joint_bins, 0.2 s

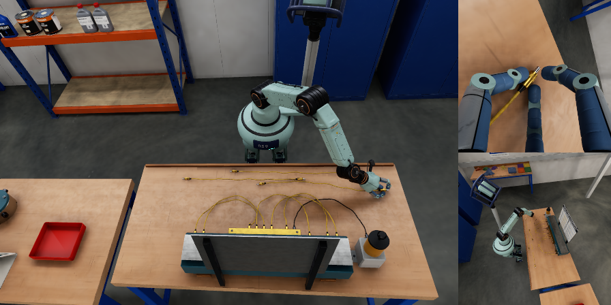R joints -38 48 90 -96 -35 112, 408 538 20, -4 76 -64, 85 36 38, 20, tips 0 -17 146, 16 9 146, -16 9 147. Torso joints 280. Base. Camera 1204 -18 1310, -62 -11 -78, -6 99 -10

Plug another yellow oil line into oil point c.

128 129 127 128 128 127 37 128 128 128 128 128 128 128 128 128 128 128 128 128
